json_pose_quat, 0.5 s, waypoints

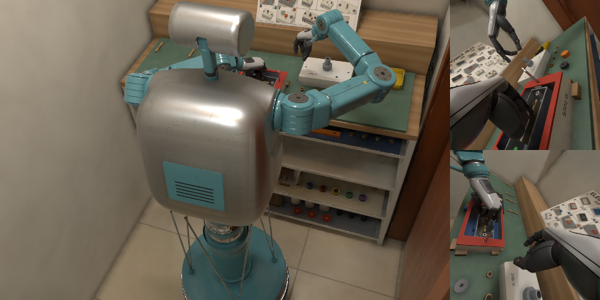R 578 -165 967, 0 0 -100, 67 74 0, 22, tips 23 42 124, 21 97 125, 4 61 125. L 532 1 867, 24 -16 -96, -68 68 -28, 0, tips 21 -44 80, 17 -47 124, 6 -43 75. Base. Camera -765 -413 1984, 60 29 -74, 32 -94 -10
{"right": {"position": [0.578, -0.165, 0.967], "rotation": [0.000, 0.359, 0.933, 0.000], "gripper": 0.022, "thumb": [0.023, 0.042, 0.124], "index": [0.021, 0.097, 0.125], "middle": [0.004, 0.061, 0.125]}, "left": {"position": [0.532, 0.001, 0.867], "rotation": [0.079, -0.380, 0.913, -0.123], "gripper": 0.000, "thumb": [0.021, -0.044, 0.080], "index": [0.017, -0.047, 0.124], "middle": [0.006, -0.043, 0.075]}, "base": [0.000, 0.000, 0.000]}

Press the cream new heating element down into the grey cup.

{"right": {"rotation": [0.000, 0.360, 0.933, -0.001], "gripper": 0.021, "thumb": [0.023, 0.043, 0.124], "middle": [0.005, 0.061, 0.125]}, "left": {"position": [0.532, 0.002, 0.859], "rotation": [0.078, -0.380, 0.914, -0.118], "thumb": [0.021, -0.045, 0.080], "index": [0.017, -0.048, 0.125]}}
